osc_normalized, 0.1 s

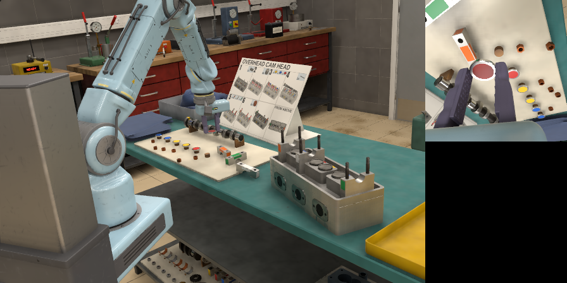R 561 -53 120, 0 0 -100, -67 74 0, 29. Base. Camera -688 -627 535, 87 39 -32, 38 -92 -9

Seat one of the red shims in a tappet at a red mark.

[-0.052, -0.097, 0.049, 0.000, 0.000, 0.000, 0.97, 0.000, 0.000, 0.000]
